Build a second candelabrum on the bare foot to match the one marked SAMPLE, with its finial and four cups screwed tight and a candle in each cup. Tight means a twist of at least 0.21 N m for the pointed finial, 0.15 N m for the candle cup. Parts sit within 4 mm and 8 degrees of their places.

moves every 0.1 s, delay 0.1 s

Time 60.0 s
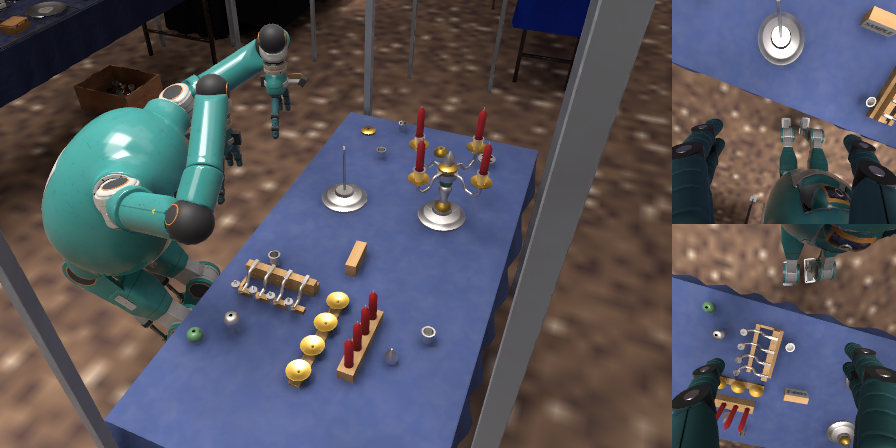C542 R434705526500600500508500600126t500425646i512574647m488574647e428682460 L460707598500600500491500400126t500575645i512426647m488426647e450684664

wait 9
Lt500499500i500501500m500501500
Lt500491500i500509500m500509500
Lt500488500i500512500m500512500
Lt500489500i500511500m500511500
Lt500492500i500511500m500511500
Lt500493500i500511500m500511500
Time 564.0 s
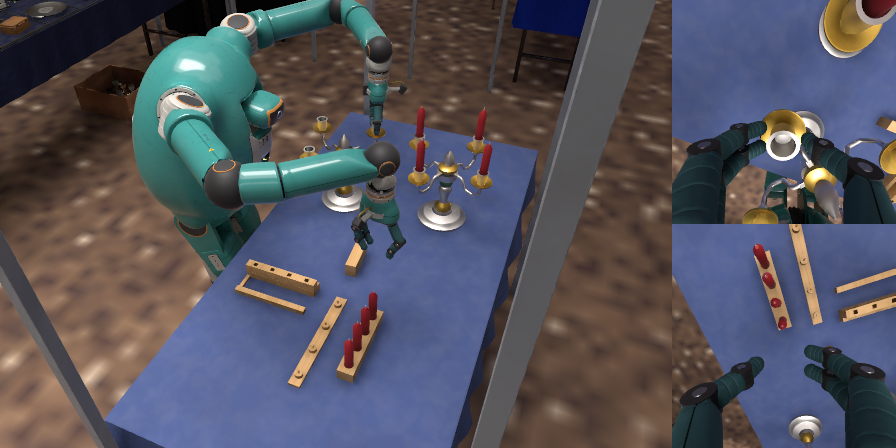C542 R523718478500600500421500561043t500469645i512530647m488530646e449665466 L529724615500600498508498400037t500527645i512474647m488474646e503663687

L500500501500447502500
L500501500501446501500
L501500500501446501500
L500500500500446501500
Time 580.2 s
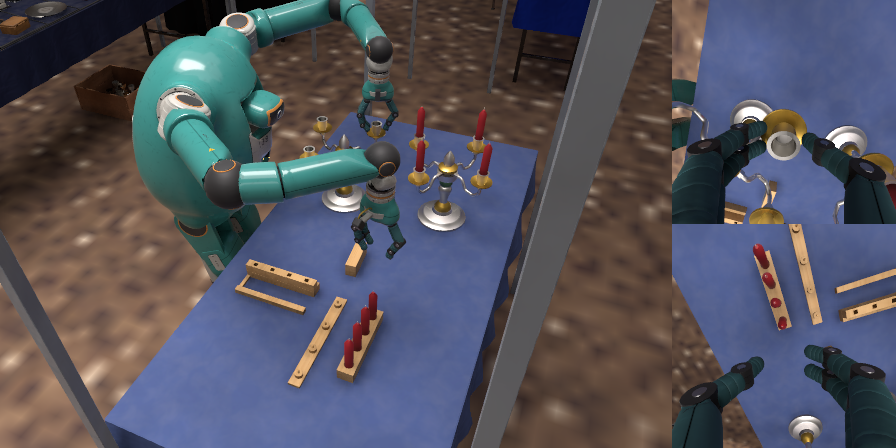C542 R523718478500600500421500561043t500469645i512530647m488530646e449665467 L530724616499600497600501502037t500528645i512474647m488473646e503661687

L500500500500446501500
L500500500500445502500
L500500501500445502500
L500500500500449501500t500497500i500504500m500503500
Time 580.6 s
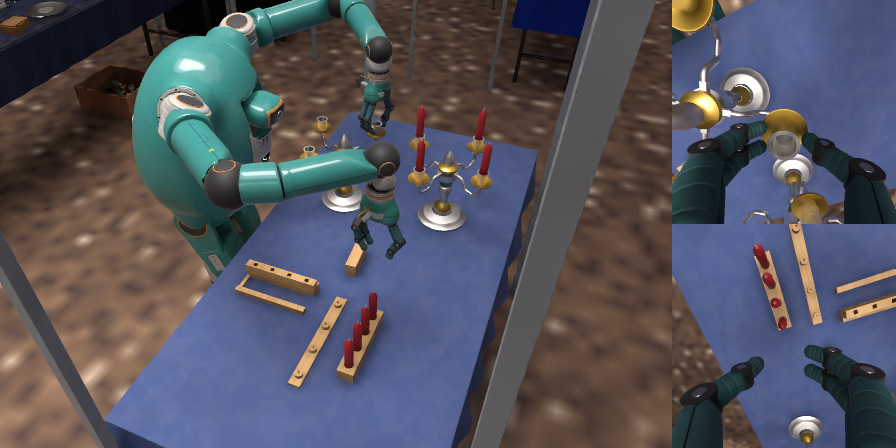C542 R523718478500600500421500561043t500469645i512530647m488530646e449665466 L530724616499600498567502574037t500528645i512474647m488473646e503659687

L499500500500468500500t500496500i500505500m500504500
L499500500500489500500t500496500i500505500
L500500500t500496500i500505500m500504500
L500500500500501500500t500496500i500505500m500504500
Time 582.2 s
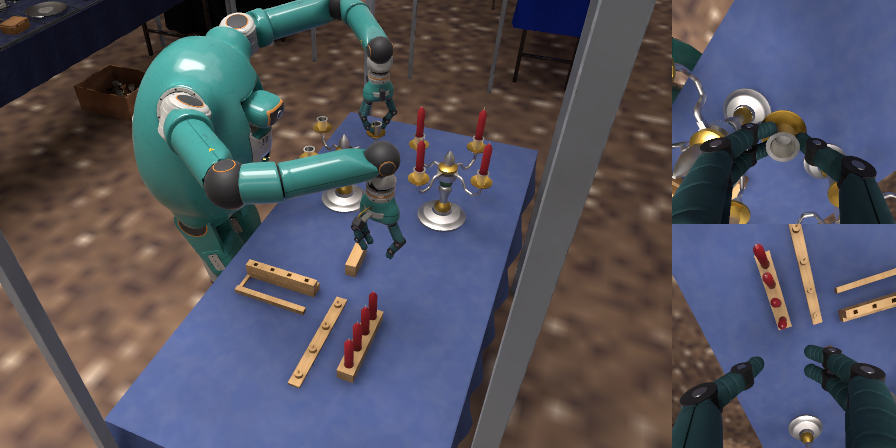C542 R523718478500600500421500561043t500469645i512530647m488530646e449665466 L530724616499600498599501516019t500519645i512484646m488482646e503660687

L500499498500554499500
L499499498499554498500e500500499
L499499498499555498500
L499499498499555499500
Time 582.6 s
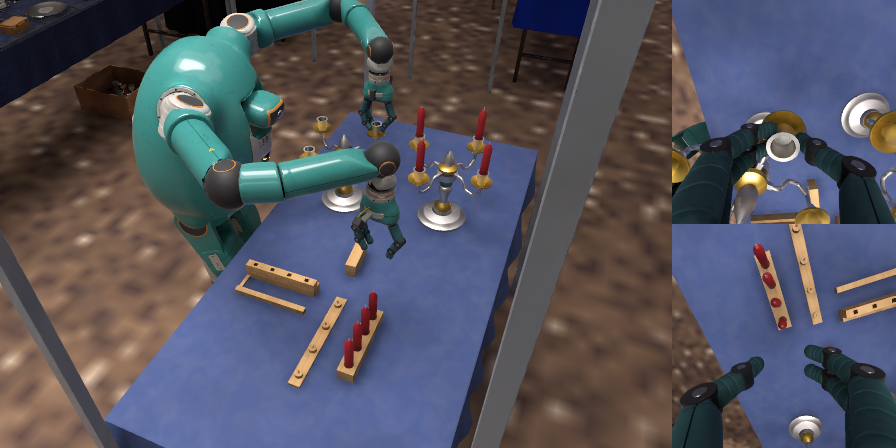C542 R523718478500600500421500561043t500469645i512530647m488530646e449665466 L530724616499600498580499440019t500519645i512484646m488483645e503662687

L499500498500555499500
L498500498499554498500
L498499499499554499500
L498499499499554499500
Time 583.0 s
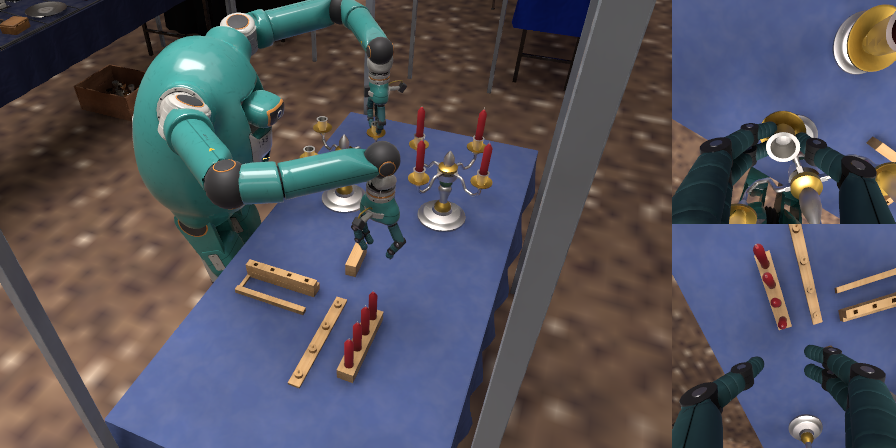C542 R523718478500600500421500561043t500469645i512530647m488530646e449664467 L530724615499600499520499402019t500519645i512484646m488482645e503663687

L498499499499555499500
L498500500499554499500e500499501
L499500500499555499500
L499499500499551499500
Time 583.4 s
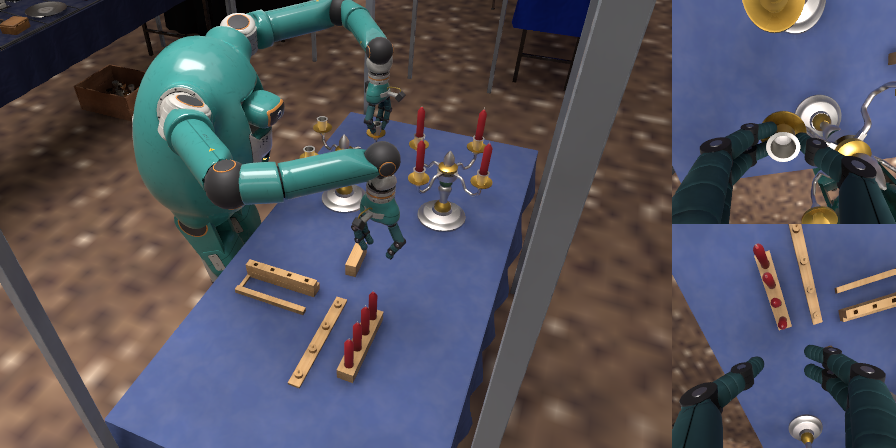C542 R523718478500600500421500561043t500469645i512530647m488530646e449665466 L529724615500600498435498424019t500519645i512484646m488483645e503664687

L499499500500532500500
L500499500500512500500
L500499500
hold
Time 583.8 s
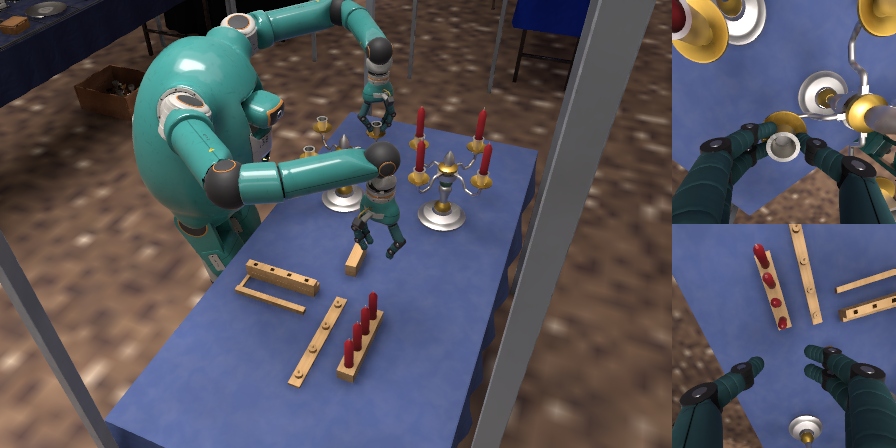C542 R523718478500600500421500561043t500469645i512530647m488530646e449665466 L529724615500600498407499464019t500519645i512484646m488483645e504664687

hold
hold
L500499501499514500500
L499499501499525500500
L500499501500518500500
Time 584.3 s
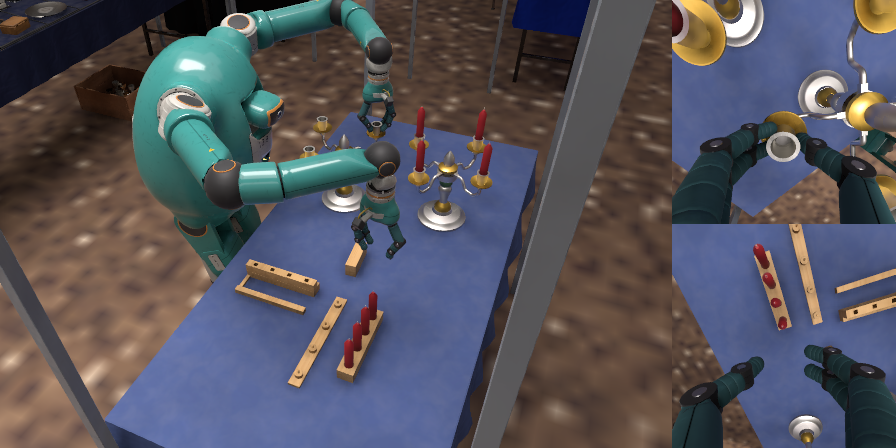C542 R523718478500600500421500561043t500469645i512530647m488530646e449665466 L529724616500600498404499471019t500520645i512484646m488483645e503665687

L500499500500507500500
hold
hold
hold
hold
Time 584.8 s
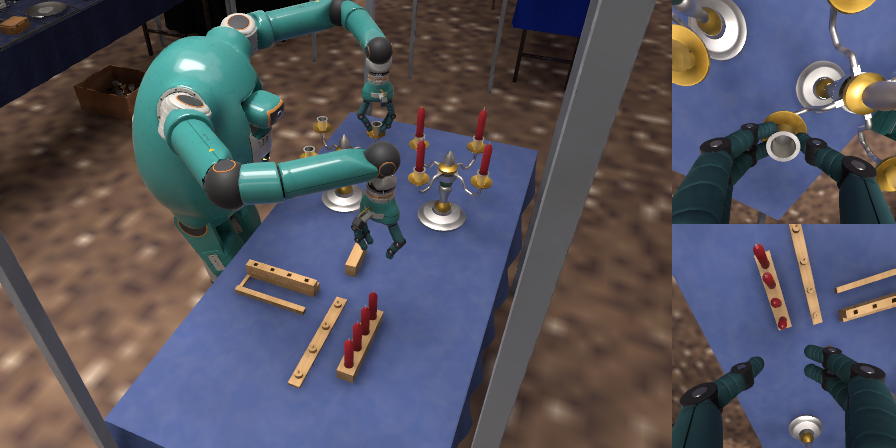C542 R523718478500600500421500561043t500469645i512530647m488530646e449665466 L529724616500600497401499486019t500520645i512484646m488483645e503665687

L500499501
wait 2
L500500501500514500500
L499500502500526500500
L499499501500519500500
L500499501500507500500t500471484m500521491
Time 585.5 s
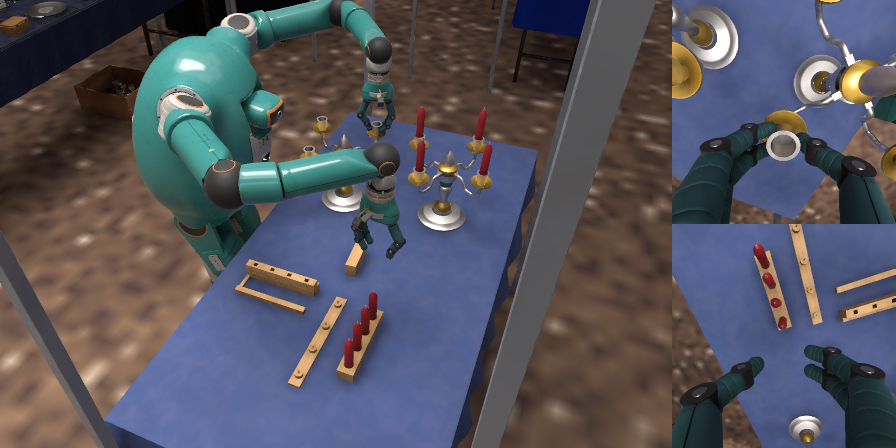C542 R523718478500600500421500561043t500469645i512530647m488530646e449665466 L529724616499600497400500505019t500519645i512484646m488484645e503665687

hold
hold
L499500501500514500500
L499500501500526500500
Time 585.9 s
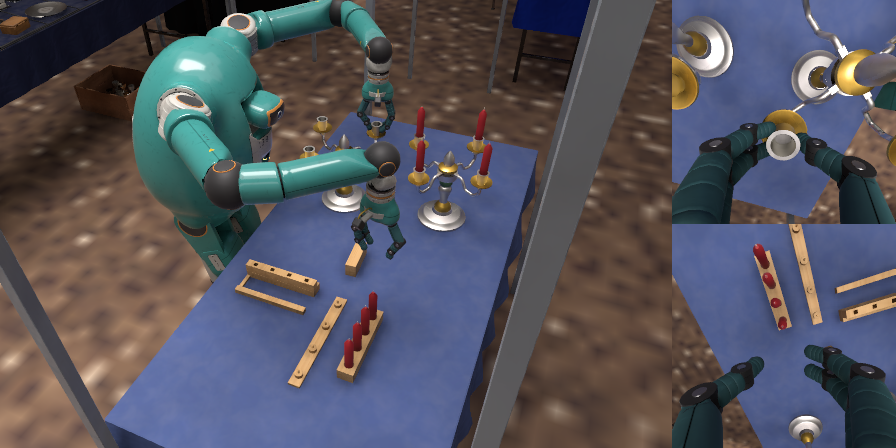C542 R523718478500600500421500561043t500469645i512530647m488530646e449665466 L529724616499600497401500511019t500519644i512483646m488484645e503665687

L499499501500520500500
hold
Lt500471485i500527488
hold
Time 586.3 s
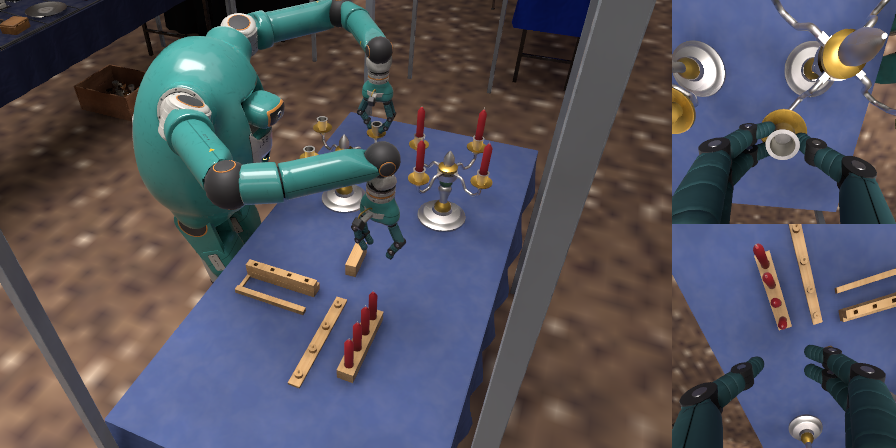C542 R523718478500600500421500561043t500469645i512530647m488530646e449665466 L529724616499600497406500534019t500519644i512483646m488484645e503666688

L499500500500503500500
L499499500500515500500
L499499501500525500500
L498500500500519500500t500472485i500528487m500519492
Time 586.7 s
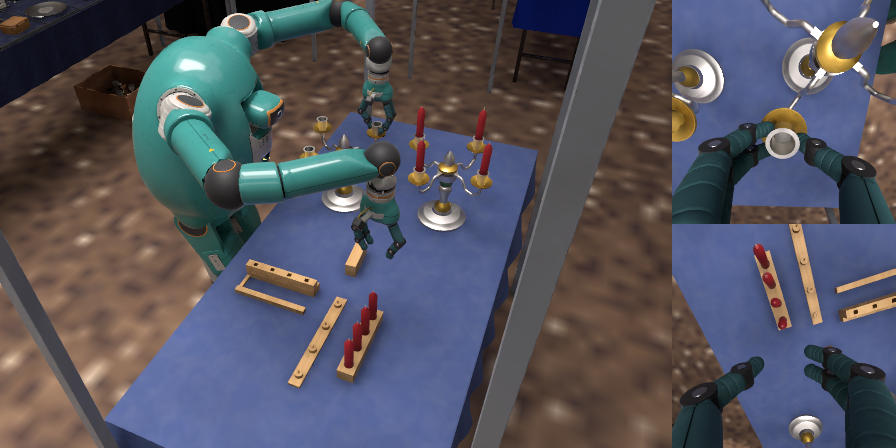C542 R523718478500600500421500561043t500469645i512530647m488530646e449665466 L529724617500600497412501547018t500519644i512481647m488485645e503666688

hold
Li500531486m500516493
hold
Lt500479490i500524490m500512495
Lt500493498i500509498m500504499
Lt500501500i500499500m500499500
Lt500502500i500498500m500498500
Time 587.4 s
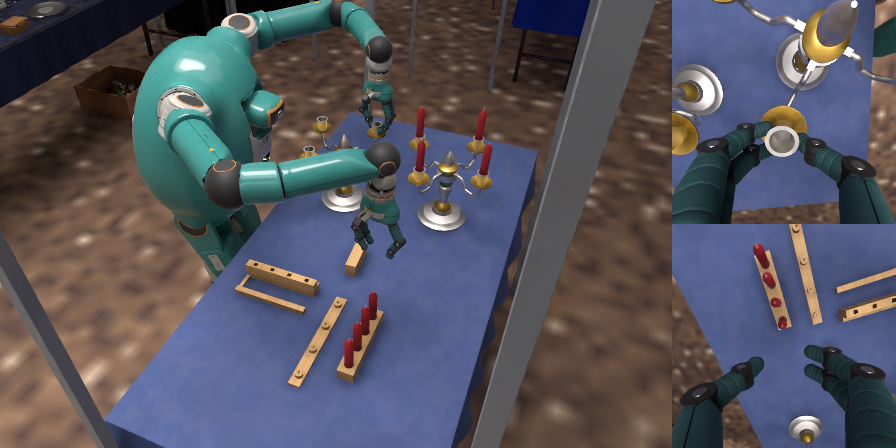C542 R523718478500600500421500561043t500469645i512530647m488530646e449665466 L530724617500600498418501557019t500519644i512479647m488485645e503666688

Lt500503500i500498500m500497500
Lt500504500i500497500m500497500
Lt500511501i500491499m500488500
Lt500509501i500493499m500487500
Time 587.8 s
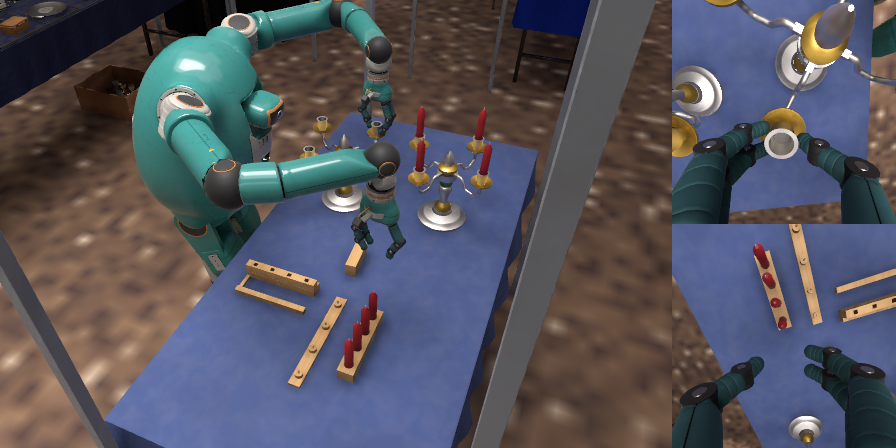C542 R523718478500600500421500561043t500469645i512530647m488530646e449665466 L529724617499600498418501557027t500523644i512476648m488480646e503666688

Lm500486500
Lm500495501
Lm500500501
hold
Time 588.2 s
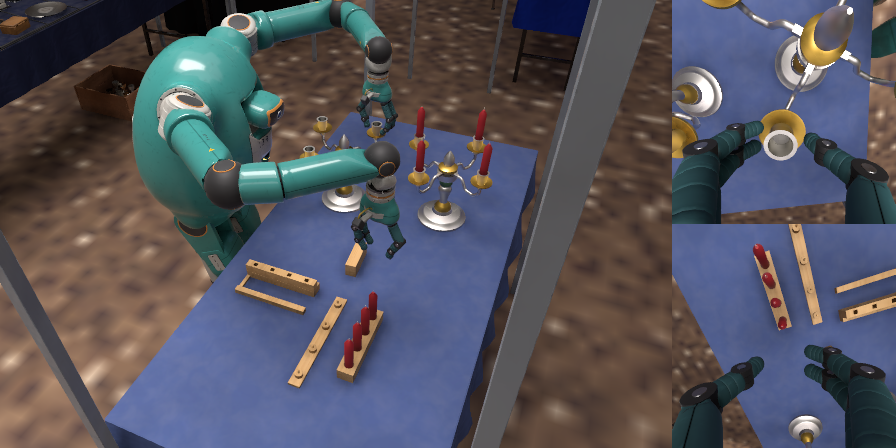C542 R523718478500600500421500561043t500469645i512530647m488530646e449665466 L529724616499600498418501557044t500530645i512470647m488468647e503666688

Lm500502500
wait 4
L501500500
hold
hold
hold
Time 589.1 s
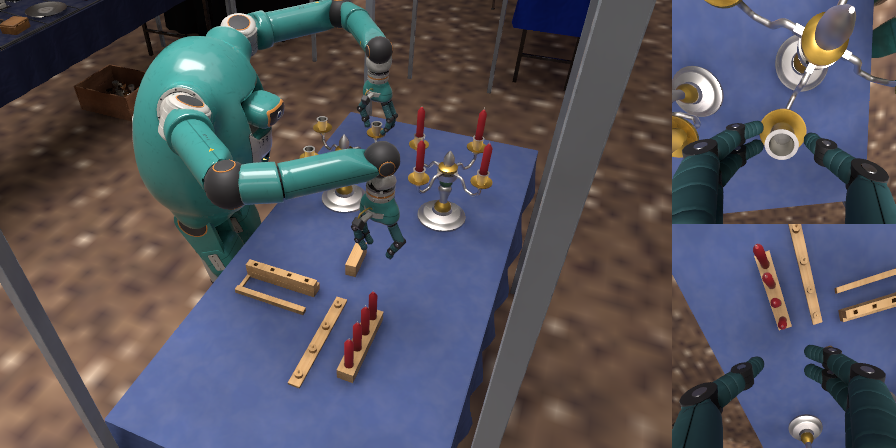C542 R523718478500600500421500561043t500469645i512530647m488530646e449665466 L529724616499600498418501557044t500530645i512470647m488470647e503666688

R500505499500498500500t500498500i500501500m500501500 L500496499
R499512498500496500500 L500491499
R498522496500493500500 L500483500
R497529495500490500500 L500476501e498485500
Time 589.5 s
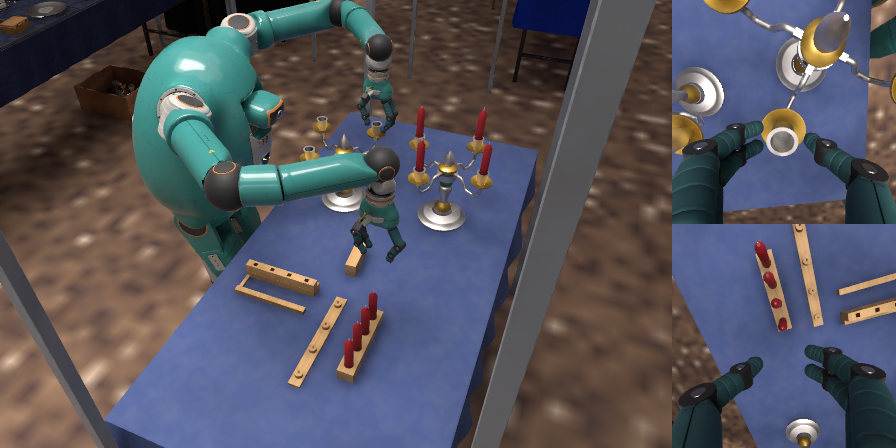C542 R523721477500600500418500558045t500468645i512531647m488530646e449666466 L529722616499600498418501557044t500530645i512470647m488470647e503665687

R497531496500489500500 L501472504500499500500e497483501
R498528497500490500500 L504473508500496500500t500505500i500496500m500496500e496485504
R499524497500492500500 L510480519500492500500t500509500i500492500m500492500
R500519496500494500500 L516487530501488500500
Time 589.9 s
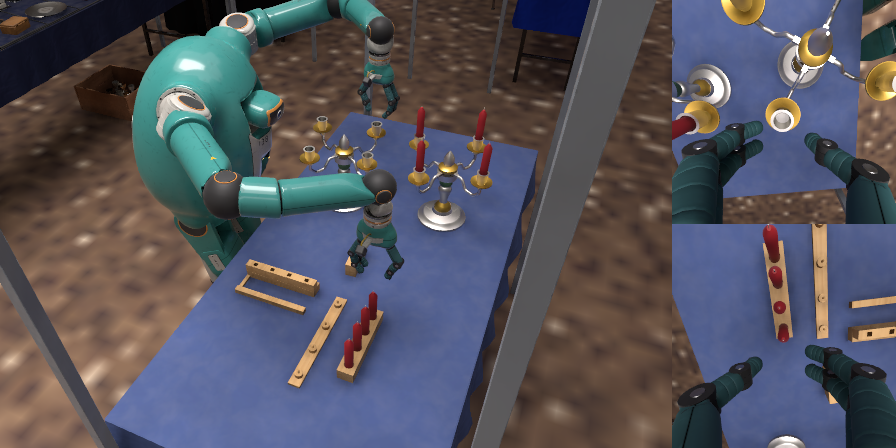C542 R522733476500600500411500546046t500468645i512531647m488531646e448670466 L530711618500600498416501555045t500531645i512469647m488469647e502659688

R499512497500496500500 L521494538501484500500
R500507499500497500500 L523499543500482501500
R500504500 L524501545500481500500
R500503500500499500500 L524500545501481500500
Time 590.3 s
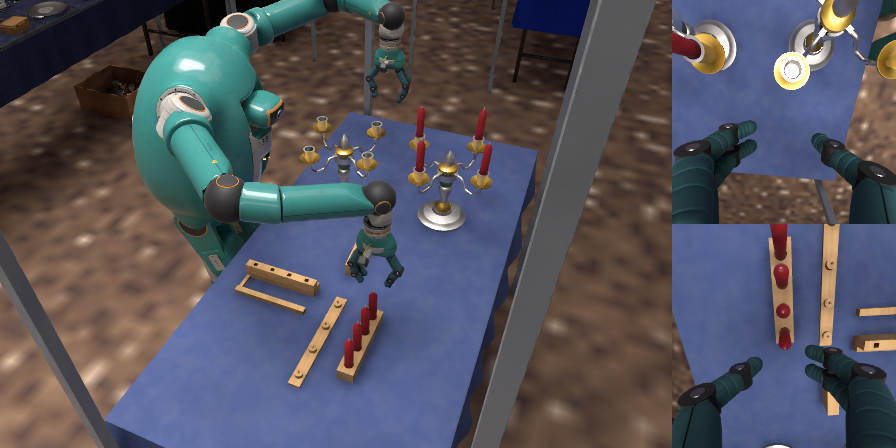C542 R522739474500600500408500539046t500468645i512531647m488531646e448673465 L539708636499600498405500531060t500539645i512462647m488462647e498658696

L524499544501481500500
L524500544501481500500
L524500546501481500500
L523500546501482500500
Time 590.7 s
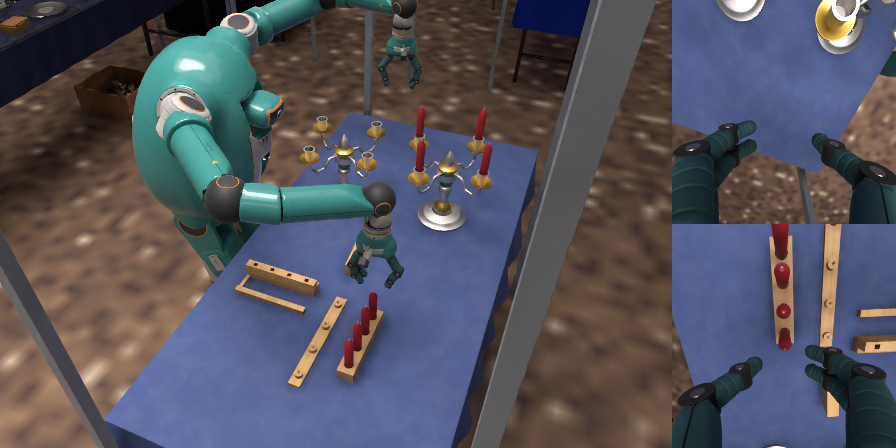C542 R521739474500600500408500539046t500468645i512531647m488531646e448673465 L550708655500600499400500503060t500539645i512462647m488462647e493658703

L522501543501483500500
L520502537501485499500e499498501
L515501526501489499500
L509499516501493499500
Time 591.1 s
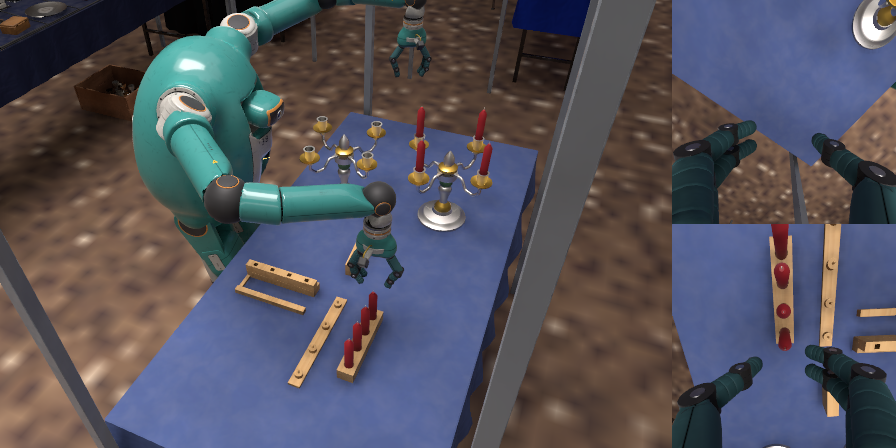C542 R522739474500600500408500539046t500468645i512531647m488531646e448673465 L559708673500600499402500479060t500539645i512462647m488462647e492658705

L504501507
L501500502500499500500
hold
hold
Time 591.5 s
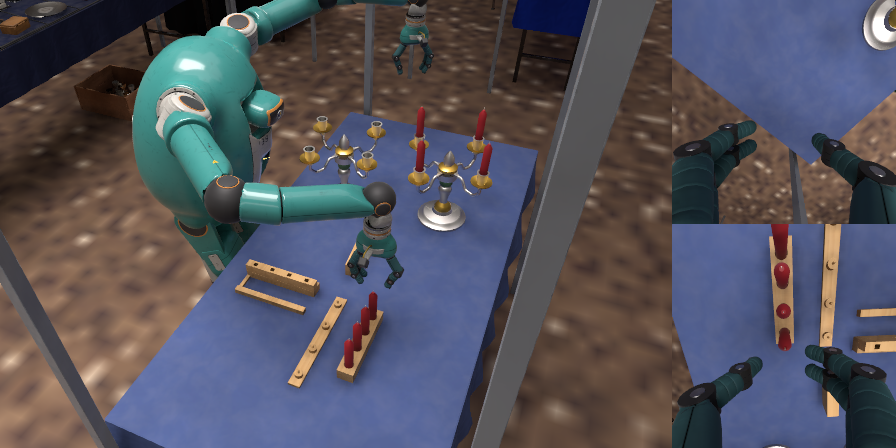C542 R521740474500600500408500539046t500468645i512531647m488531646e448673466 L560708676500600500403500474060t500539645i512462647m488462647e492658705

hold
hold
hold
R500499499
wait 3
R499506500
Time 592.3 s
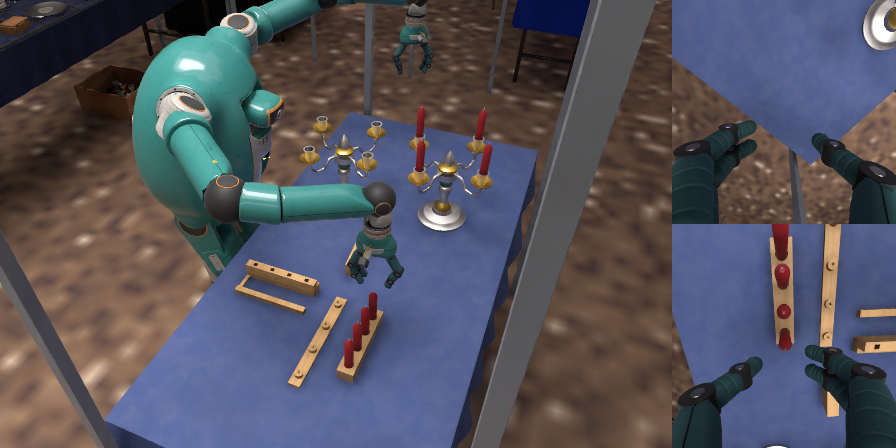C542 R521739474500600500408500539046t500468645i512531647m488531646e448673466 L560708676500600500403500474060t500539645i512462647m488462647e492658705

R499513500
R500522500
R501527499
R500529499
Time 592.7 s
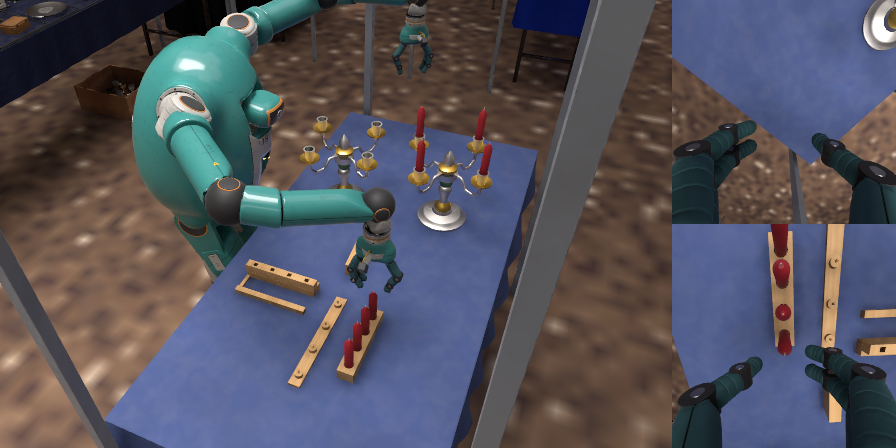C542 R521744474500600500408500539046t500468645i512531647m488531646e448675466 L560708676500600500403500474060t500539645i512462647m488462647e492658705

R500526500
R500521499
R500516499
R499514500
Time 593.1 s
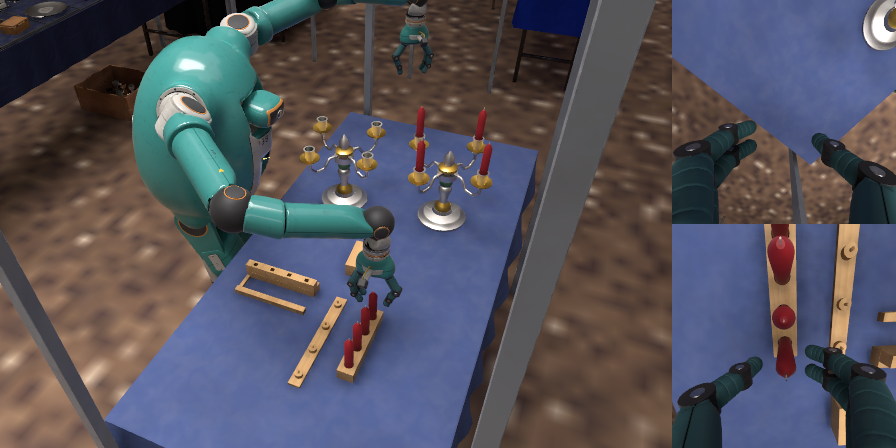C542 R521756474500600500408500539046t500468645i512531647m488531646e449680467 L560708676500600500403500474060t500539645i512462647m488462647e492658705

R500512500
R500507500
R500504500
hold
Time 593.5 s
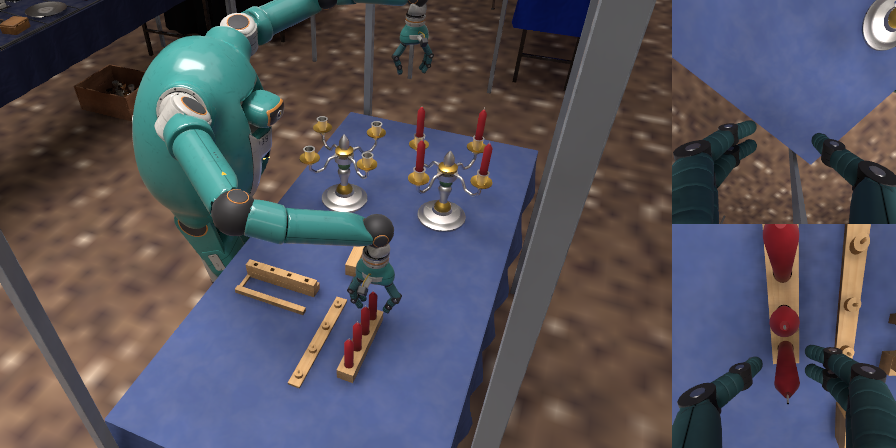C542 R521761474500600500408500539046t500468645i512531647m488531646e449683467 L560708676500600500403500474060t500539645i512462647m488462647e492658705

hold
Rt500504500i500496500m500496500
Rt500505500i500495500
Rt500505500i500495500m500496500
Rt500505500i500495500m500496500
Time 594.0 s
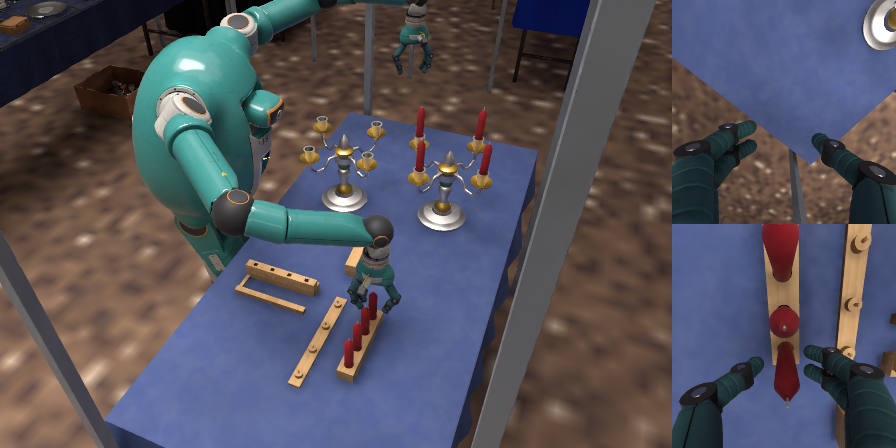C542 R521761474500600500408500539041t500470645i512528647m488528646e449683467 L560708676500600500403500474060t500539645i512462647m488462647e492658705

Rt500505500i500495500m500496500
Rt500505500i500495500m500496500
Rt500505500i500495500m500496500
Rt500505500i500495500m500496500
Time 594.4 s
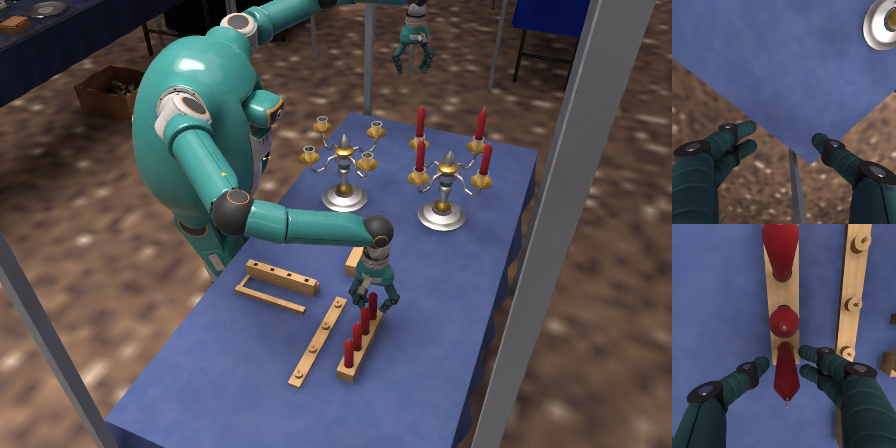C542 R521761474500600500408500539030t500476645i512523647m488524646e449683467 L560708676500600500403500474060t500539645i512462647m488462647e492658705

Rt500505500i500495500m500496500
Rt500505500i500495500m500496500
Rt500505500i500495500m500496500
Rt500505500i500495500m500496500
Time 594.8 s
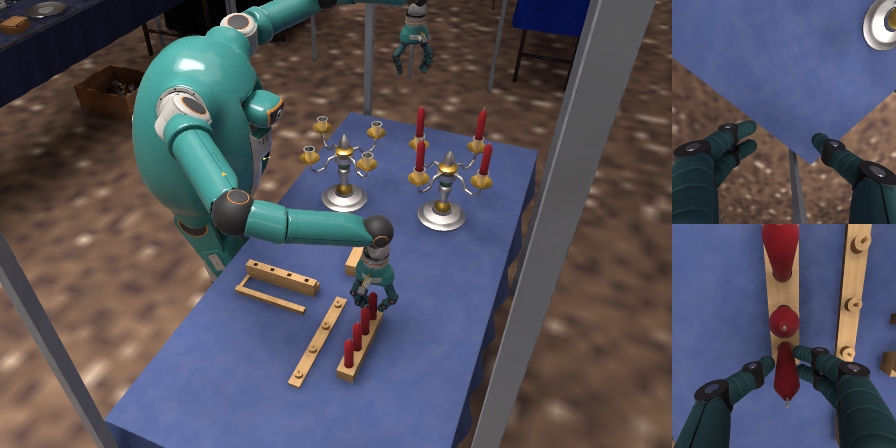C542 R521761474500600500408500539019t500482645i512517647m488520646e449683467 L560708676500600500403500474060t500539645i512462647m488462647e492658705

Rt500505500i500495500m500496500
Rt500499500i500500499m500496500
Rt500505498i500496498m500497499
Rt500515493i500489495m500490496
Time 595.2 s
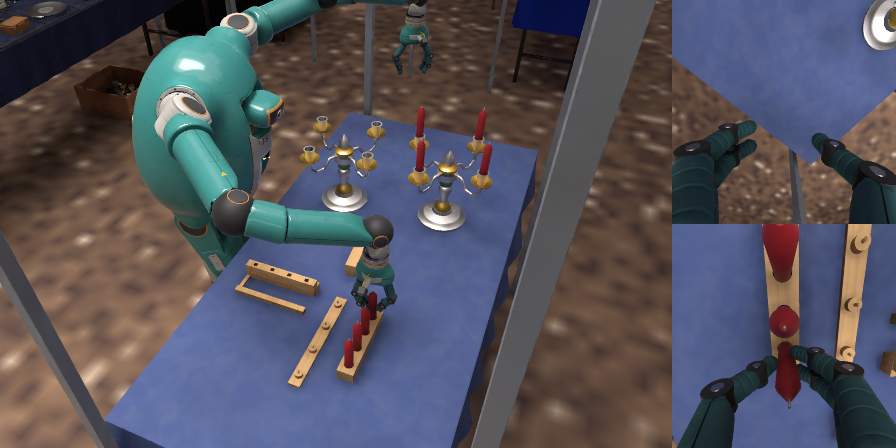C542 R521761474500600500408500539014t500485646i512514647m488517647e449683467 L560708676500600500403500474060t500539645i512462647m488462647e492658705

Rt500523488i500483493m500485493
Rt500518492i500487495m500488495
Rm500487495
Rt500516493
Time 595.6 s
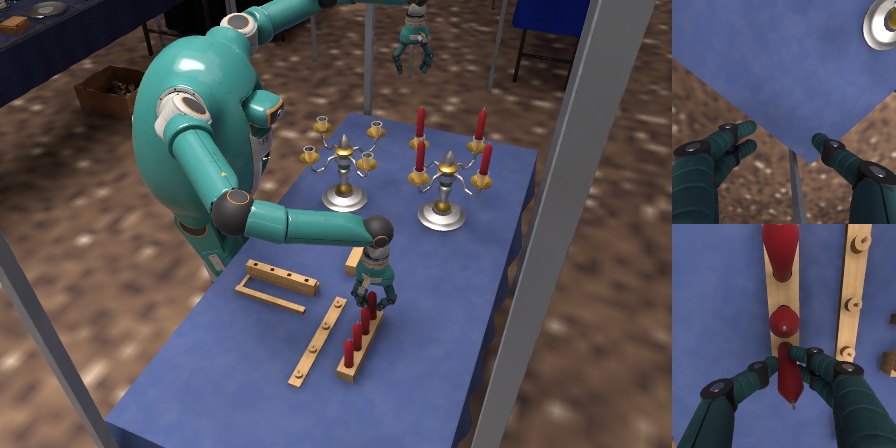C542 R521761474500600500408500539010t500487645i512512646m488516646e449683467 L560708676500600500403500474060t500539645i512462647m488462647e492658705

hold
R500499500
R500497500
R500494500
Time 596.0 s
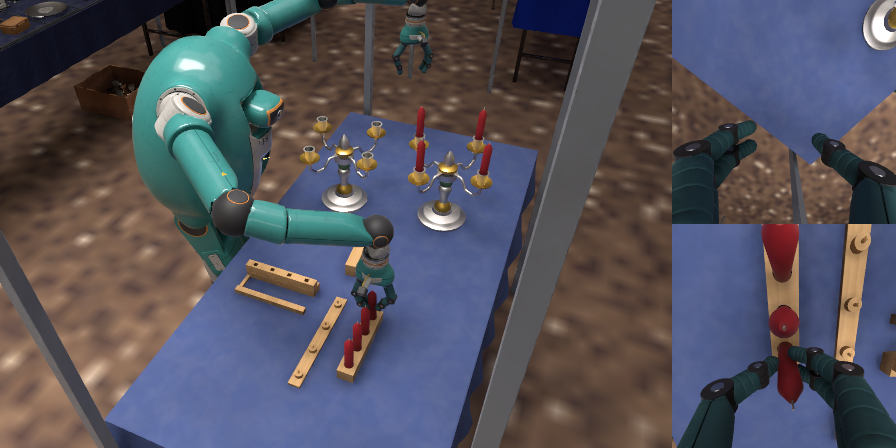C542 R521761474500600500408500539010t500487645i512512646m488516646e449683467 L560708676500600500403500474060t500539645i512462647m488462647e492658705

R500491500
R500487501
R500483501
R500480500
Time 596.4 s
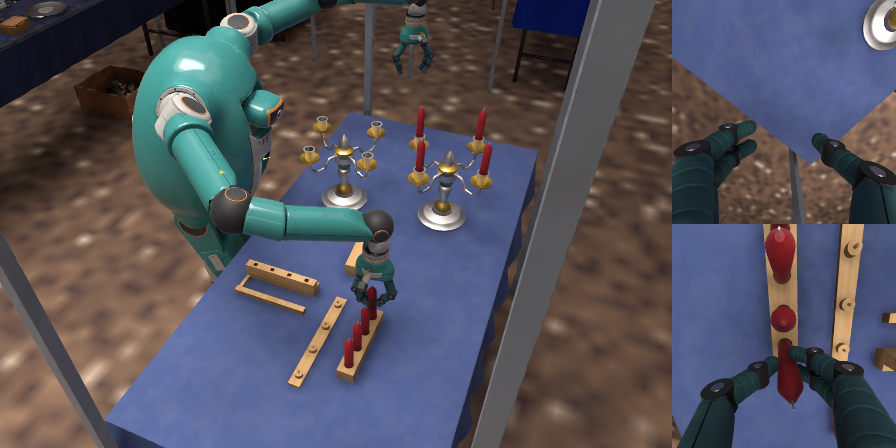C542 R521756474500600500408500539010t500487645i512512646m488516646e449681467 L560708676500600500403500474060t500539645i512462647m488462647e492658705

R500481499
R500486500
R500491500
hold
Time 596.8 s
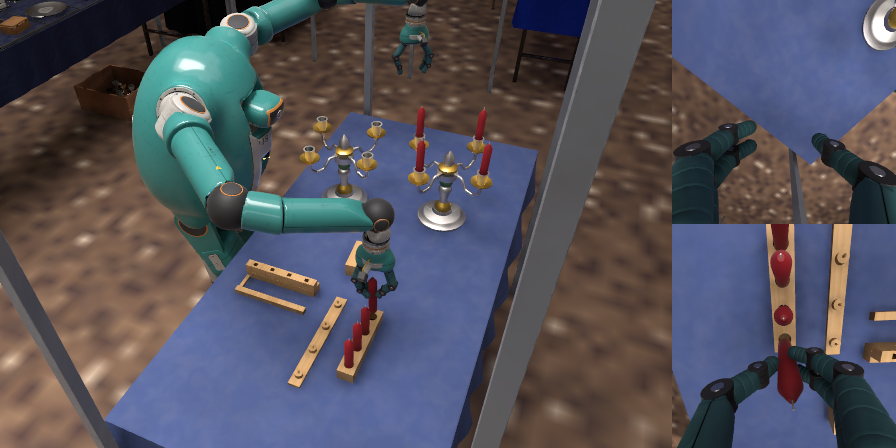C542 R521749474500600500408500539010t500487645i512512646m488516646e448678466 L560708676500600500403500474060t500539645i512462647m488462647e492658705

R500499500
hold
hold
R500496505500499500500
R501491512500498500500
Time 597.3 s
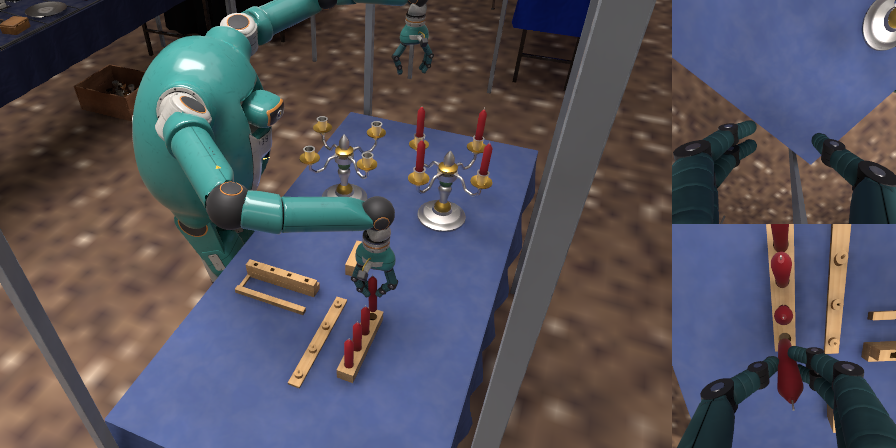C542 R521748474500600500408500539010t500487645i512512646m488516646e448677466 L560708676500600500403500474060t500539645i512462647m488462647e492658705

R502485524500496500500
R503480535500493500500i500489496m500486494
R503475543500492500500
R502472547500492501500
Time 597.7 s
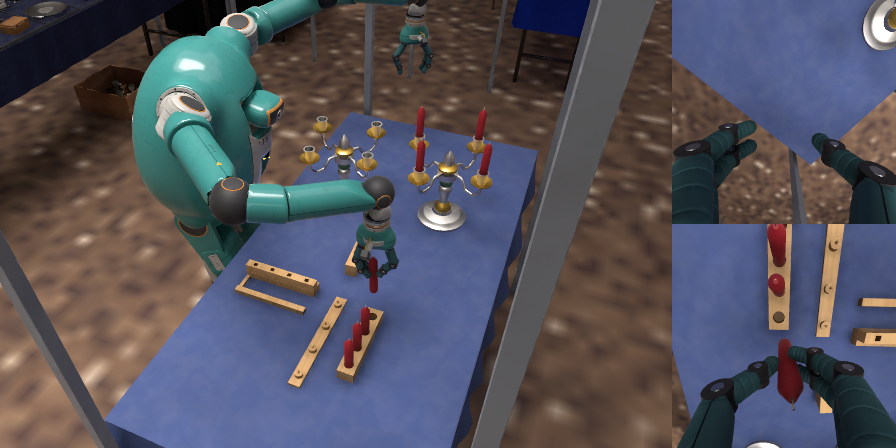C542 R522741486500600500405500531010t500487645i512512646m488516646e450675467 L560708676500600500403500474060t500539645i512462647m488462647e492658705

R502471548500491501500
R503471547500491501500
R503471547501491501500
R503471548501491501500
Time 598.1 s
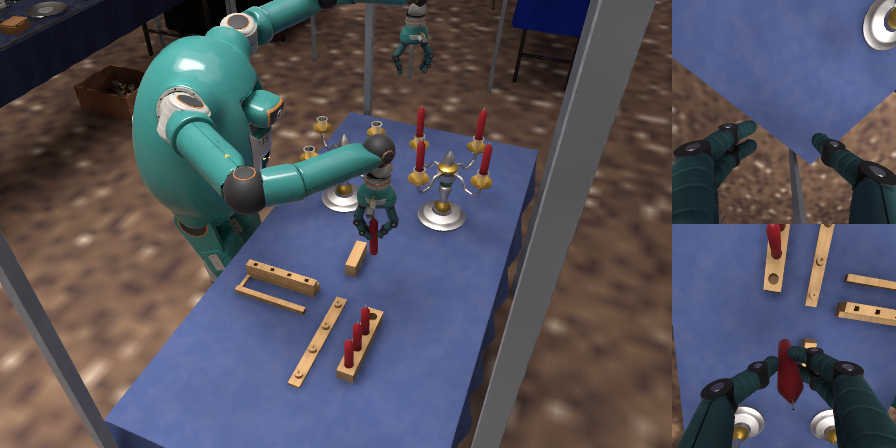C542 R523728507499600500402499518010t500487645i512512646m488516646e456672471 L560708676500600500403500474060t500539645i512462647m488462647e492658705

R502472547500491501500e523488518
R502472547500491501500
R503473546500491501500
R504475547501492500500
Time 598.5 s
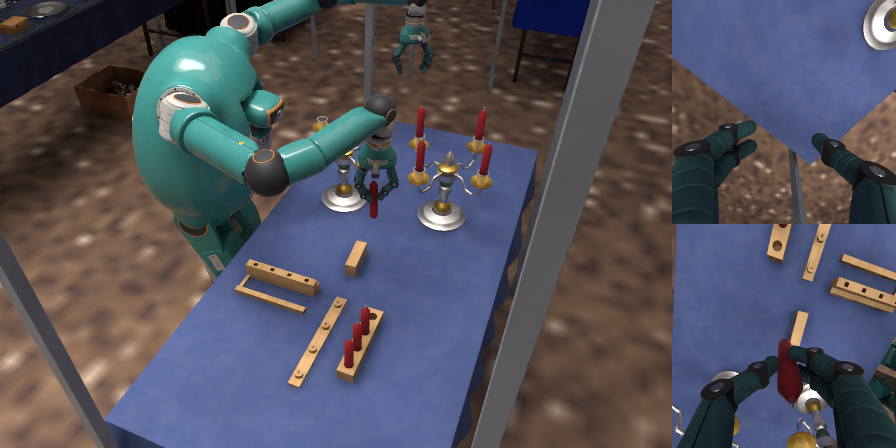C542 R524716527498600500400498505010t500487645i512512646m488516646e466667479 L560708676500600500403500474060t500539645i512462647m488462647e492658705

R506477548501492501500
R507479549500492501500
R508480550500493501500e525483537
R508481551500493501500e522478539
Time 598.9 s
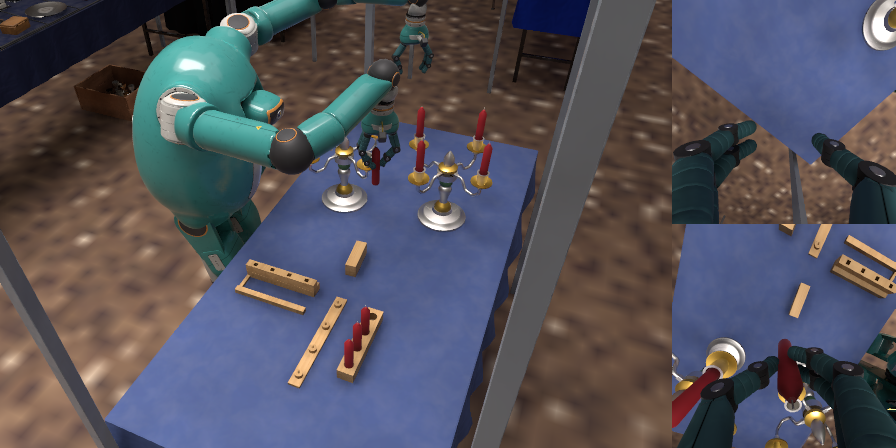C542 R526706548497600500400497493010t500487645i512512646m488516646e478663492 L560708676500600500403500474060t500539645i512462647m488462647e492658705

R507480551501493501500e519481542
R506479551501493501500e516480544
R507483550500493501500e513479546
R507491551500493500500e512487547
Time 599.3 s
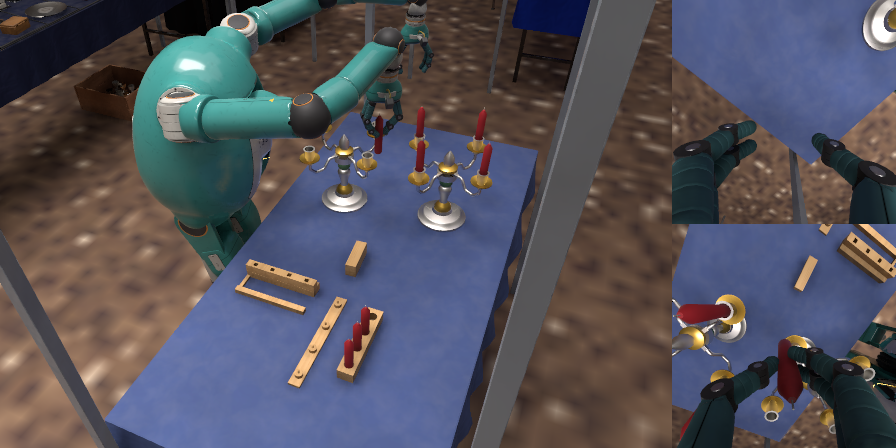C542 R529698571495600500402495482010t500487645i512512646m488516646e486654510 L560708676500600500403500474060t500539645i512462647m488462647e492658705

R504495553501492500500
R502500553501492500500
R500504551500492499500
R500505548500492499500
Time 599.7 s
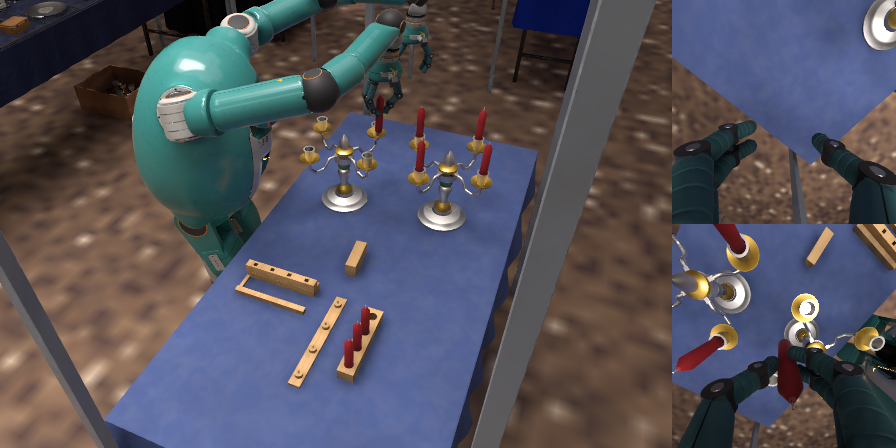C542 R531696593494600499404494471010t500487645i512512646m488516646e490650531 L560708676500600500403500474060t500539645i512462647m488462647e492658705

R500505544501493499500
R500504538501495499500
R499502530501496500500
R499502523500496500500
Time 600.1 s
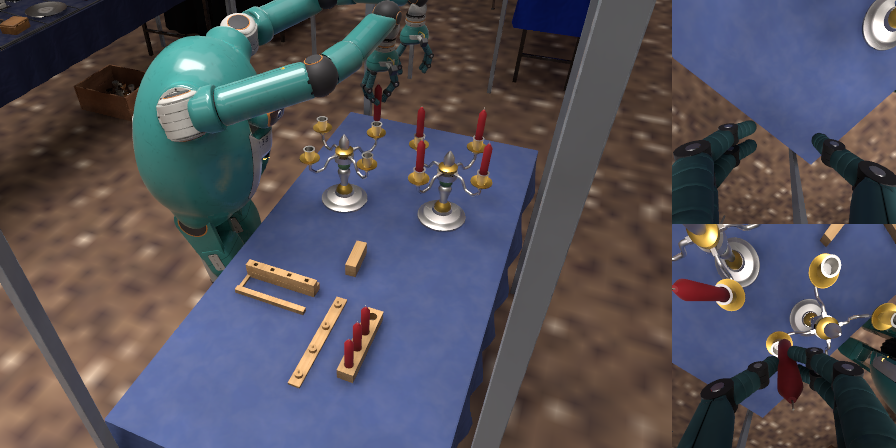C542 R530698612495600499408495462010t500487645i512512646m488516646e490651550 L560708676500600500403500474060t500539645i512462647m488462647e492658705

R500501516
R500501510
R501501505501499499500
Ri500490497m500485494
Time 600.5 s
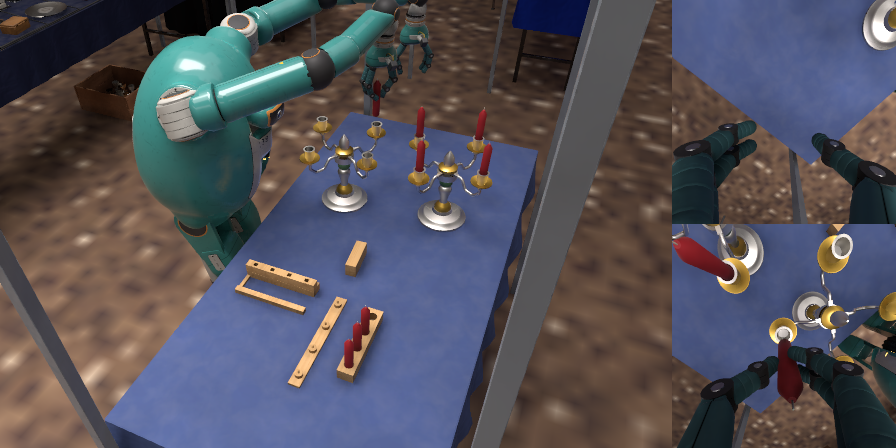C542 R530699618495600499409495459010t500487645i512512646m488516646e488651559 L560708676500600500403500474060t500539645i512462647m488462647e492658705

R500500500
hold
hold
hold
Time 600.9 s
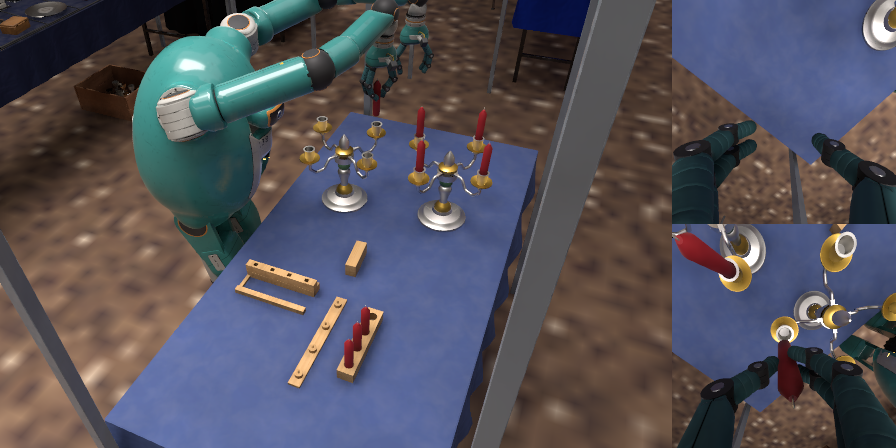C542 R530699618496600500409496458010t500487645i512512646m488516646e488651559 L560708676500600500403500474060t500539645i512462647m488462647e492658705

R501505496499500501500
R501511493498500501500
R501514493
R502512496499500500500
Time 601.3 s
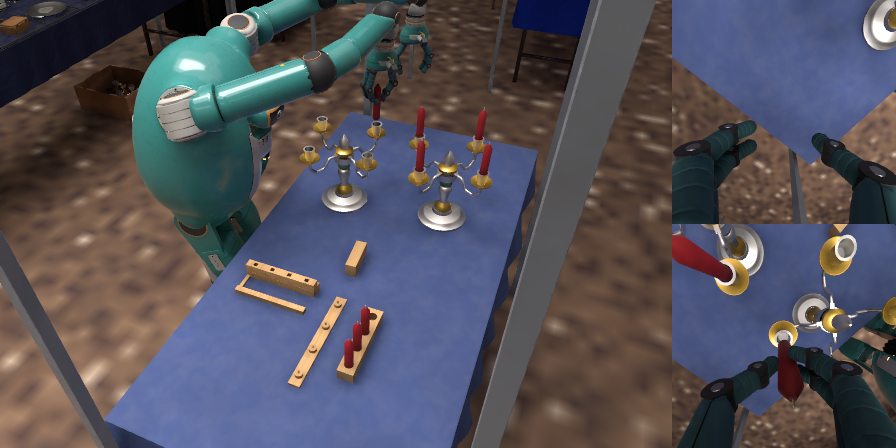C542 R530702616495600498409495458010t500487645i512512646m488516646e489653558 L560708676500600500403500474060t500539645i512462647m488462647e492658705

R501509498 L500500500
R500507500
R500506500
R500505500
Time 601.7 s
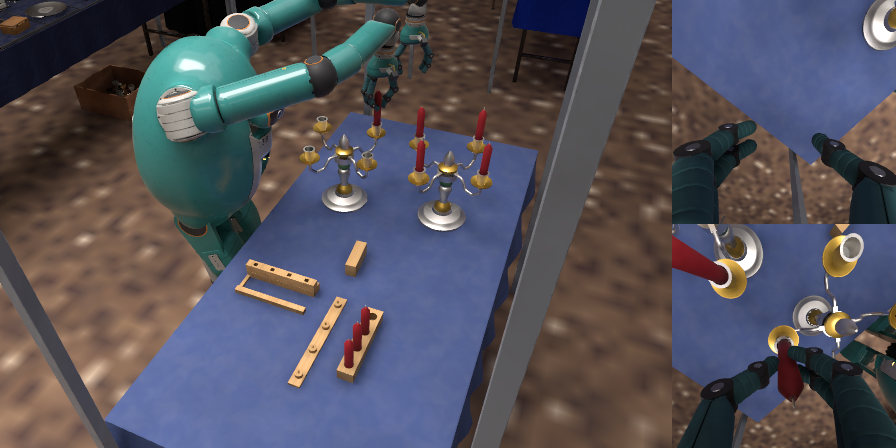C542 R531706615495600497409494458010t500487645i512512646m488516646e490655557 L560708676500600500403500474060t500539645i512462647m488462647e492658705

R500504500
R500502500
R499501500
hold
